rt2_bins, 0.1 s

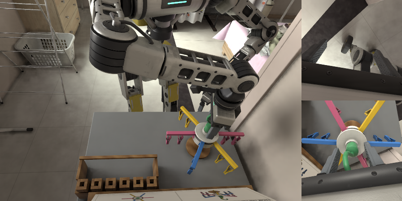R 459 -36 946, 0 0 -100, -78 62 0, 56. L 218 250 642, 0 0 -100, 26 -97 0, 110. Base. Camera 642 -372 1405, -57 34 -74, 43 90 7

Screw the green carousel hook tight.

0 128 128 128 128 128 128 132 128 128 128 128 128 128 0 128 128 128
